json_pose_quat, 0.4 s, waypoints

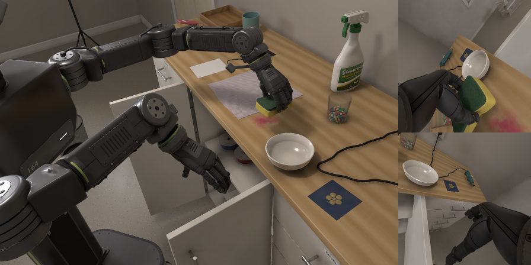R 548 25 1015, 0 0 -100, 100 0 0, 81, tips 13 -10 103, 18 89 104, 3 90 105, -11 90 102, -24 88 86. L 636 375 982, 13 15 -98, -74 67 1, 48, tips 13 -4 104, 18 -65 106, 3 -63 105, -11 -60 102, -24 -59 91. Camera 773 -417 1562, -35 69 -64, 93 35 -13
{"right": {"position": [0.548, 0.025, 1.015], "rotation": [0.000, -0.707, -0.707, 0.001], "gripper": 0.081, "thumb": [0.013, -0.010, 0.103], "index": [0.018, 0.089, 0.104], "middle": [0.003, 0.090, 0.105], "ring": [-0.011, 0.090, 0.102], "little": [-0.024, 0.088, 0.086]}, "left": {"position": [0.636, 0.375, 0.982], "rotation": [0.091, -0.406, 0.908, 0.044], "gripper": 0.048, "thumb": [0.013, -0.004, 0.104], "index": [0.018, -0.065, 0.106], "middle": [0.003, -0.063, 0.105], "ring": [-0.011, -0.060, 0.102], "little": [-0.024, -0.059, 0.091]}}

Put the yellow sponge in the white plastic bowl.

{"right": {"position": [0.548, 0.026, 1.015]}, "left": {"position": [0.689, 0.270, 0.980], "rotation": [0.093, -0.470, 0.876, 0.050], "gripper": 0.033, "thumb": [0.013, -0.010, 0.105], "index": [0.018, -0.062, 0.106], "middle": [0.003, -0.062, 0.105], "ring": [-0.011, -0.057, 0.102], "little": [-0.023, -0.059, 0.091]}}
